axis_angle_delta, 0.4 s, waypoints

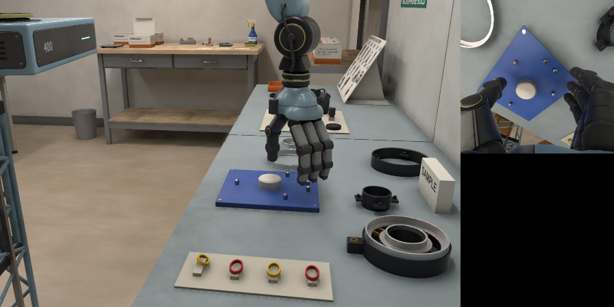R 625 110 72, -1 0 -100, 51 -86 0, 122, tips 0 -74 176, 30 71 178, 0 71 178, -30 71 178. Base. Camera 488 -826 413, 0 95 -32, 100 0 -1

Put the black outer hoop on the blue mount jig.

position: 5.5 2.8 3.4; rotation: 0.02 -0.04 1.00 9.0; gripper: 14.8; thumb: 0.0 -1.4 0.0; index: 0.0 1.5 0.0; middle: 0.0 1.5 0.0; ring: 0.0 1.5 0.0
base: 0.0 0.0 0.0
